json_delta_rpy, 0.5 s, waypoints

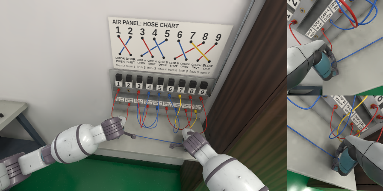R 782 -147 3, 12 -14 -98, 95 29 7, 0, tips 25 45 133, 28 68 134, 9 56 78. L 646 238 19, -1 18 -98, -91 -42 -7, 0, tips 24 -44 133, 27 -72 136, 8 -56 80. Base. Camera 276 -102 708, 70 35 -63, 48 -88 4

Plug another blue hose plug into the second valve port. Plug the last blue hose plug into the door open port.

{"right": {"position": {"x": -0.2, "y": -0.1, "z": -2.1}, "thumb": {"thumb_x": 0.4, "thumb_y": 9.1, "thumb_z": -3.8}, "index": {"index_x": 1.0, "index_y": -7.4, "index_z": -2.6}, "middle": {"middle_x": 0.0, "middle_y": 0.4, "middle_z": -0.3}}, "left": {"position": {"x": -0.2, "y": 0.0, "z": 0.2}, "thumb": {"thumb_x": 0.7, "thumb_y": -2.5, "thumb_z": -1.1}, "index": {"index_x": 0.9, "index_y": 2.6, "index_z": -1.5}, "middle": {"middle_x": 0.0, "middle_y": 0.0, "middle_z": -0.1}}, "base": {"forward": -0.1, "left": 0.0, "turn_left": 0.0}}
